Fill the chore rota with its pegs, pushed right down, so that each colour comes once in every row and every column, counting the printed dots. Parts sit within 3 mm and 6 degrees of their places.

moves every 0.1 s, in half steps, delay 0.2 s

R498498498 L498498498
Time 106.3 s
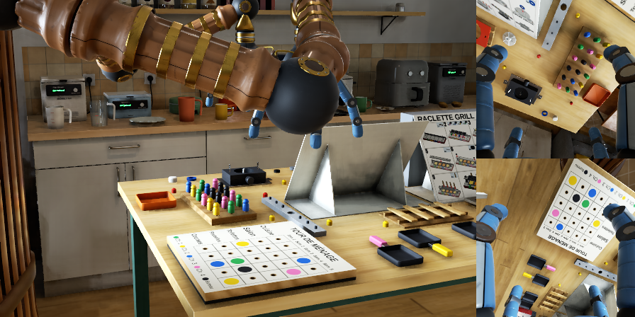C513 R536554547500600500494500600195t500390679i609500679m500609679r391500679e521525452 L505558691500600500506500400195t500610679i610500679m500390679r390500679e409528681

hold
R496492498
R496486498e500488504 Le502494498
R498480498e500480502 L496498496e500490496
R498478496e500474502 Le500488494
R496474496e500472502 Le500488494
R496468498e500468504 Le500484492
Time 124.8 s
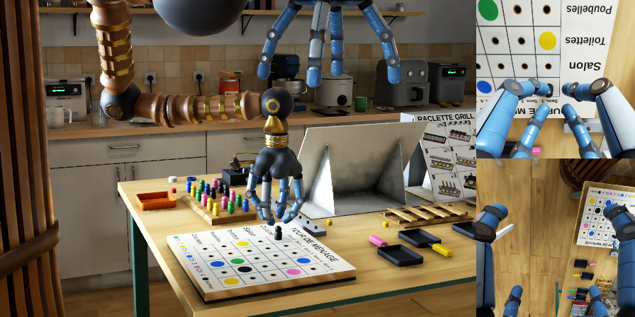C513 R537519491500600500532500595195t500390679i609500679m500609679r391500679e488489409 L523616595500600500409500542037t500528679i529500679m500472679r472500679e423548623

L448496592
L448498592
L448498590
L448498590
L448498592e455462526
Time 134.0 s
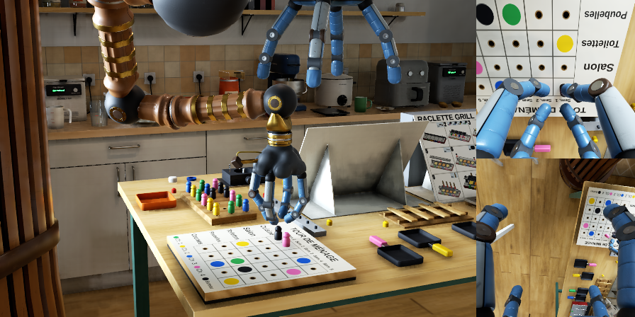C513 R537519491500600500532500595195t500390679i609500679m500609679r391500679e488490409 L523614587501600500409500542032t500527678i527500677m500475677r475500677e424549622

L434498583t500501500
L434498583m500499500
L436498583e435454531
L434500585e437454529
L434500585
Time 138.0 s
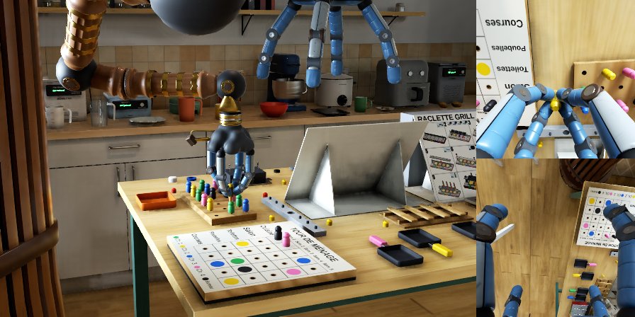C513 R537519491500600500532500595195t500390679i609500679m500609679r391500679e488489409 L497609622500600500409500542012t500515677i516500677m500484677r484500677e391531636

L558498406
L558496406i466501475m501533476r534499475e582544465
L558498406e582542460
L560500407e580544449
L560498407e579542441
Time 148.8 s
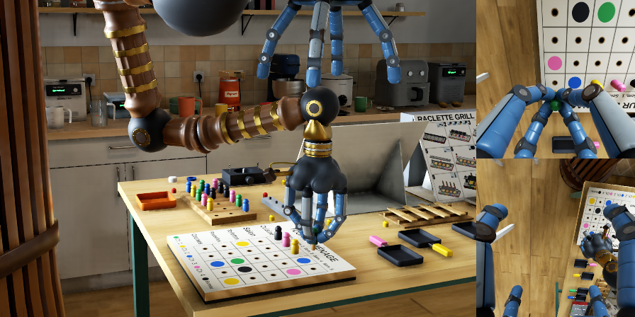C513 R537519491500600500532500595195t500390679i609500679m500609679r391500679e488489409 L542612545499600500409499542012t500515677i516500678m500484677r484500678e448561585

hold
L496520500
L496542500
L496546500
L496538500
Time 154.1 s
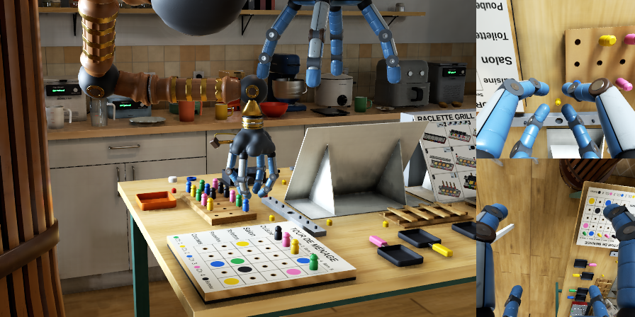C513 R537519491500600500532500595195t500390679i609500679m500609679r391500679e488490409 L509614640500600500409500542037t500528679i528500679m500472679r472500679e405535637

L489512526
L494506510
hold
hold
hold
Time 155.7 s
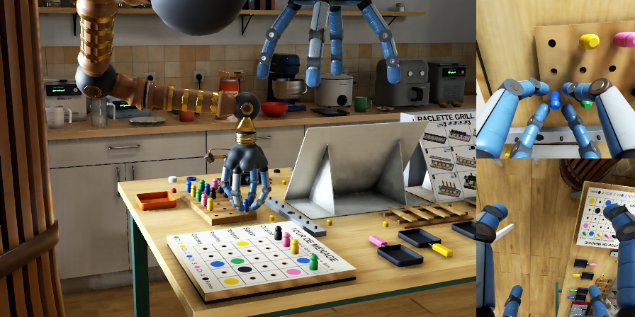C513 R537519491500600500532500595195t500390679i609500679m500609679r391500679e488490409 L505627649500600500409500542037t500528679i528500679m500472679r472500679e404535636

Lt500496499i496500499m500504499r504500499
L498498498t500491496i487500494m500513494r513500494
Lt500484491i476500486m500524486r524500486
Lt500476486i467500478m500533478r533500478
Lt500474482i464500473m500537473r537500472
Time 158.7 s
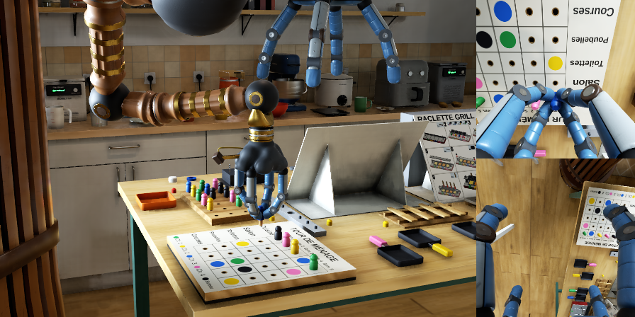C513 R537519491500600500532500595195t500390679i609500679m500609679r391500679e488490409 L514614586500600500409500542012t500515678i516500677m500484677r484500677e416548622

L496526500r531499478
L496518498
L498516498
L498514498
L496508498
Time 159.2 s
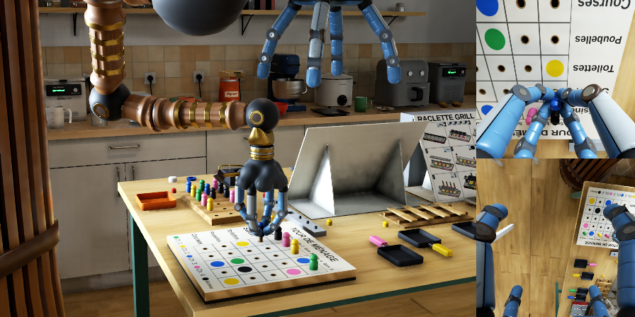C513 R537519491500600500532500595195t500390679i609500679m500609679r391500679e488490409 L514624586500600500409500542012t500515678i516500677m500484677r484500677e416548621

L498502500
hold
hold
L496506498
L498512498
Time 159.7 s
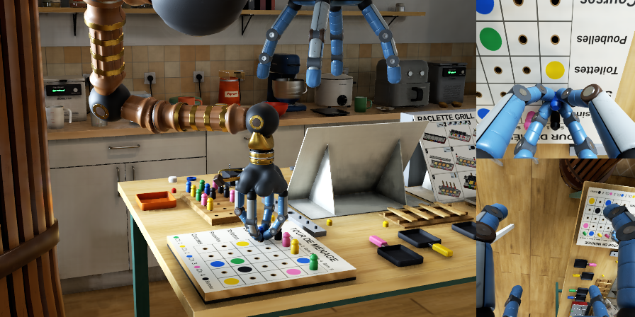C513 R537519491500600500532500595195t500390679i609500679m500609679r391500679e488490409 L514626586500600500409500542012t500515678i516500677m500484677r484500677e416549621

L498508498
hold
hold
L498506500t500483490i476501485m501524485r524499485
Lt500494497i491500496m500509496r509500496
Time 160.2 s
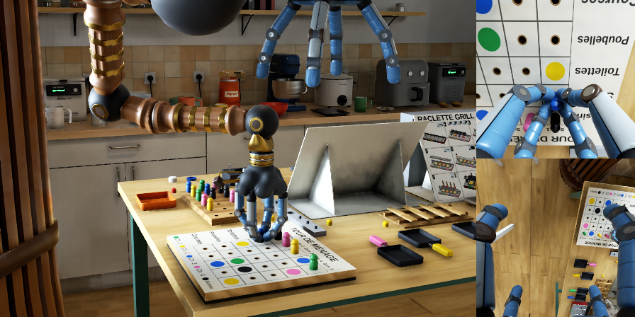C513 R537519491500600500532500595195t500390679i609500679m500609679r391500679e488489409 L514627586500600500409500542012t500515678i516500677m500484677r484500677e416549621

Lt500501500i501500500m500499500r499500500
Lt500501500r499500500
Lt500501499i501500499m500499499r499500499
Lt500502499i501500499m500498499r498500499
Lt500506500i505500500m500494500r494500500
Lt500512501i511500501m500489501r489500501
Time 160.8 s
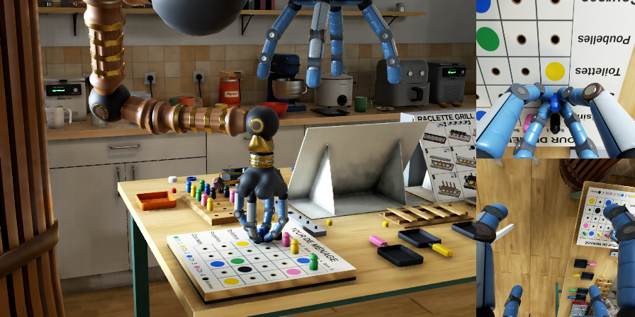C513 R537519491500600500532500595195t500390679i609500679m500609679r391500679e488489409 L514628586500600500409500542017t500517678i518500678m500481678r482500678e416549621

L496498498t500513501i511500501m500491501
Lt500511502i510500502m500493502r492500502
L496496498t500507501i505500501m500496501r494500501
L498476500t500501501i499500500m500501500r501500500
L498452504t500491497i488500495m500510495r511500495
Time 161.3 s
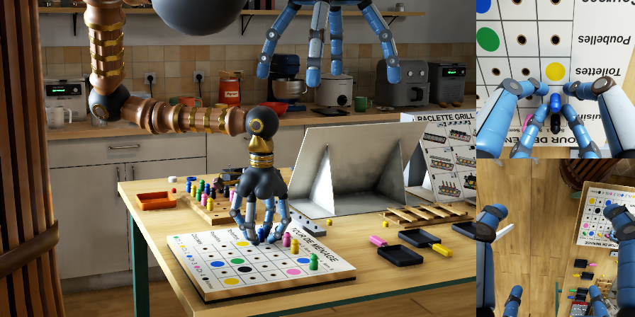C513 R537519491500600500532500595195t500390679i609500679m500609679r391500679e488489409 L514628586500600500409500542040t500531678i530500678m500471678r472500678e416549621

L493436524t500483493i478500489m500521489r522500489
L488436548t500499501i502500502m500498502r498500502e489482528
L483456575t500500501i500500501m500501501r500500501e480474537
L480478597t500507504i512500506m500488506r488500506
L479492605m500493503
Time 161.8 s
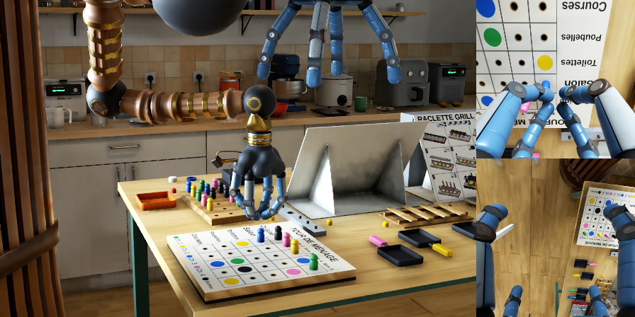C513 R537519491500600500532500595195t500390679i609500679m500609679r391500679e488489409 L513614593500600500409500542025t500524677i520500675m500480675r480500675e414546624

L480498603
L480498603
L480498603
L478498603e479468531
L478498603
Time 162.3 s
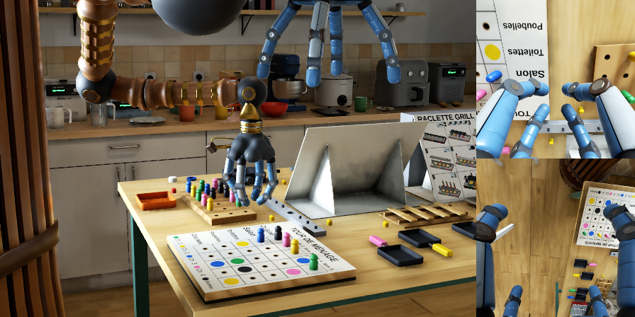C513 R537519491500600500532500595195t500390679i609500679m500609679r391500679e488490409 L508613622500600500409500542037t500528679i528500679m500472679r472500679e405539633

L477498605
L480502601
L482508591
L483512577
L488514554
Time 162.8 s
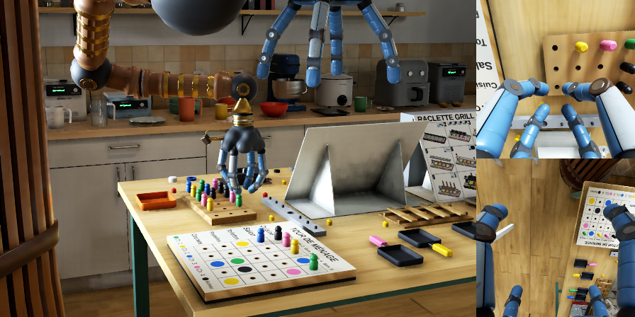C513 R537519491500600500532500595195t500390679i609500679m500609679r391500679e488490409 L503614650500600499409500542037t500528679i528500679m500472679r472500679e400531640

L491512532
L493506512
L496500502
hold
hold
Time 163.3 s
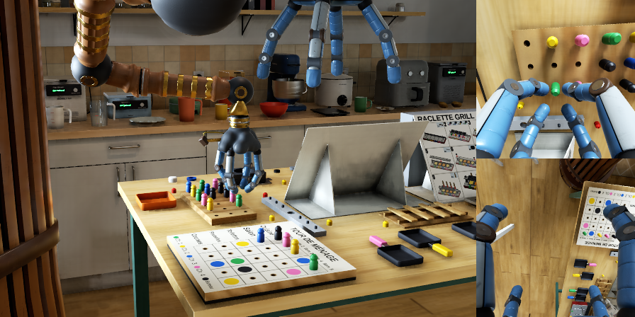C513 R537519491500600500532500595195t500390679i609500679m500609679r391500679e488490408 L501617661500600500409500542037t500528679i528500679m500472679r472500679e399528642

L498526498
L498550498
L498546498
L498528500
L498512500
L496502498
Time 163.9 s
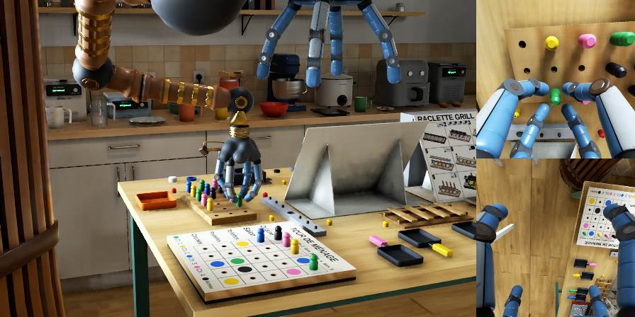C513 R537519491500600500532500595195t500390679i609500679m500609679r391500679e488490409 L501625661500600500409500542037t500528679i528500679m500472679r472500679e401531641

hold
hold
Lt500497500i497500500m500503500r502500500
Lt500491500i492500500m500508500r508500500
Lt500488500i488500500m500512500r512500500
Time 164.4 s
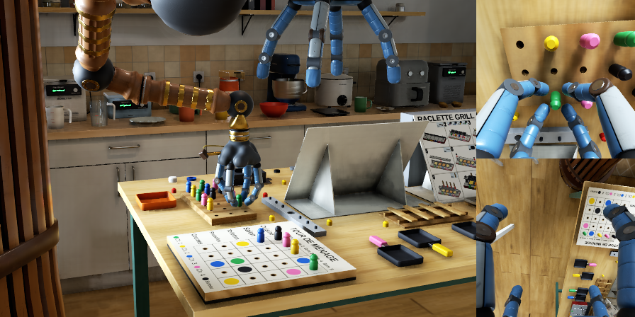C513 R537519491500600500532500595195t500390679i609500679m500609679r391500679e488490409 L501627661500600500409500542037t500528679i528500679m500472679r472500679e401531640

Lt500494500i494500500m500506500r506500500
Lt500492496i488500494m500513494r512500494
Lt500483490i476500485m500525485r524500485
L498494500t500477486i467500478m500534477r533500478
L498476500t500475484i465500475m500536474r535500475
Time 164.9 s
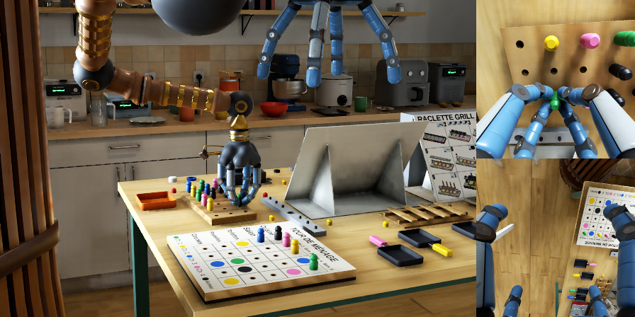C513 R537519491500600500532500595195t500390679i609500679m500609679r391500679e488490409 L501627661500600500409500542016t500517678i518500678m500482679r482500678e401531640

L498454496t500475483i465501474m500537473r535500474
L499430488i466501475m501536474
L503416472t500476484i467501476m501535474r534499475
L511438440m501535475r534499476
L516470407
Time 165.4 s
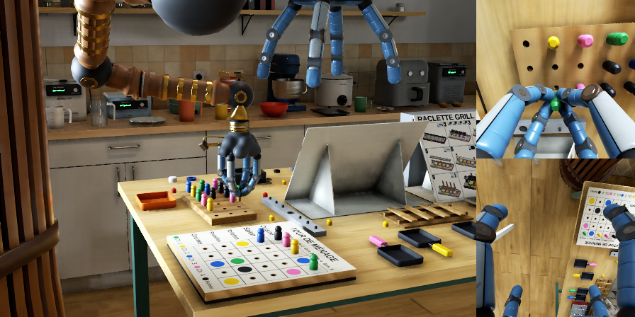C513 R537519491500600500532500595195t500390679i609500679m500609679r391500679e488490409 L501618660500600500409500542012t500515677i516499677m499484678r484500677e399529642

L519490391
L521496389
L521500389t500477485i468501477m501534476r533499477
L519500389
L519498391e537530478
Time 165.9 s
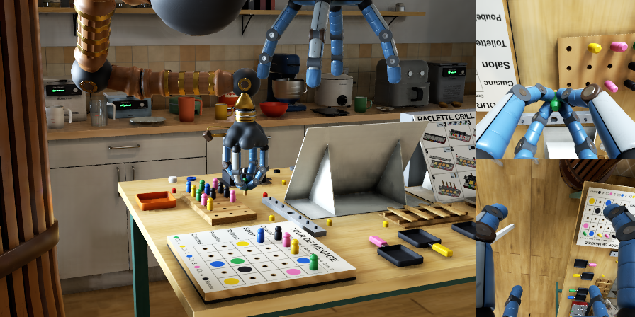C513 R537519491500600500532500595195t500390679i609500679m500609679r391500679e488490409 L506609636500600500409500542012t500515677i516499677m500484678r484500677e401533638

L519498391e541530478
L521498391
L521498391
L519500391
L519500391
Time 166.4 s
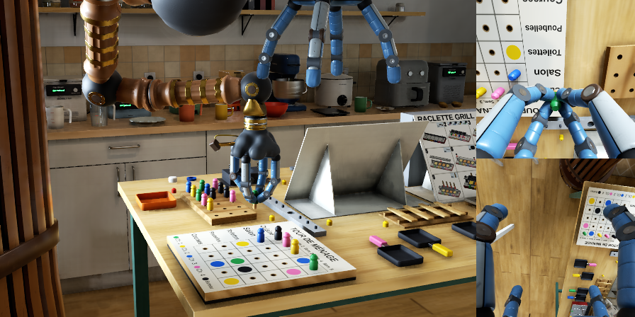C513 R537519491500600500532500595195t500390679i609500679m500609679r391500679e488490409 L512609607500600500409500542012t500515677i516499677m500484678r484500677e410541631

L516502401i469501478m501533476r532499477
L514506415e542526462
L509510438
L506510462
L501504482
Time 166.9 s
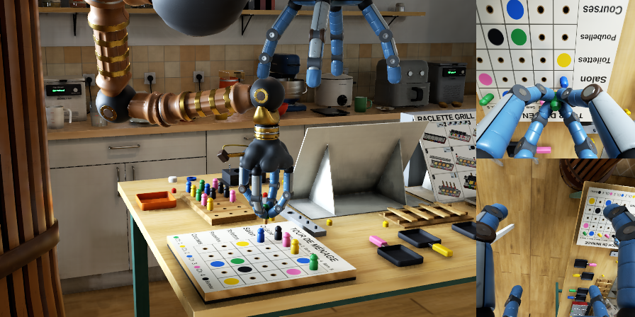C513 R537519491500600500532500595195t500390679i609500679m500609679r391500679e488490409 L517610579500600500409500542012t500515677i516500677m500484678r484500677e421550620

hold
hold
L496520500
L496542500
L496546500
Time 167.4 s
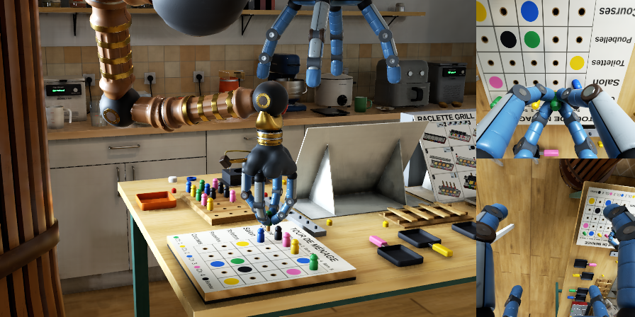C513 R537519491500600500532500595195t500390679i609500679m500609679r391500679e488490409 L518612575500600500409500542012t500515677i516500677m500484678r484500677e423551617

L498538498
L498526498
L496518500
L496516500
L496516498e506500502
